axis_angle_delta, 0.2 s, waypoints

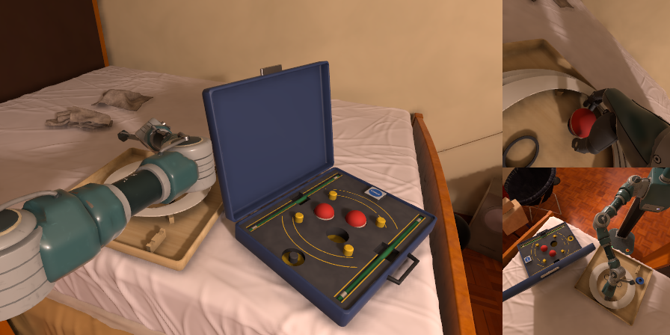R 737 -149 35, 0 0 -100, 99 -12 0, 65, tips 15 7 124, 24 88 126, 6 86 125, -10 40 66, -21 39 60. Base. Camera -179 -452 648, 85 2 -53, 5 -100 4

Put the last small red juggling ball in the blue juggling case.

position: 0.0 0.0 0.0; gripper: 5.8; thumb: 0.0 0.4 0.0; index: 0.0 -0.4 0.0; middle: 0.0 -0.5 0.0; ring: 0.0 0.0 -0.1; little: 0.0 0.0 0.0
base: 0.0 0.0 0.0
